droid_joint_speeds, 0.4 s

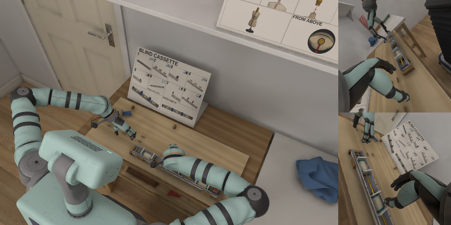R joints 91 62 -80 132 74 -79 98, 441 -80 128, 0 0 -100, 90 43 0, 30, tips 13 18 104, 18 60 105, 4 61 105. L joints 90 79 -93 114 128 -42 -30, 454 183 90, 0 0 -100, -21 98 0, 66, tips 13 0 105, 17 -78 105, 3 -78 105. Torso joints 205. Base. Camera -39 -340 1128, 54 31 -78, 50 -87 0

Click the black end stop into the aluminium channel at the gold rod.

[0.02, 0.01, 0.01, 0.01, 0.02, -0.01, 0.00, 0.63, 0.000, 0.000, 0.000, 0.000, 0.000, 0.000, 0.000, 0.000, 0.000, 0.32, 0.20, -0.45, -0.03, -0.90, 0.45, 1.39, 0.18, 0.000, 0.000, 0.000, 0.000, 0.000, 0.000, 0.000, 0.000, 0.000, -0.005, 0.000, 0.000, 0.000]
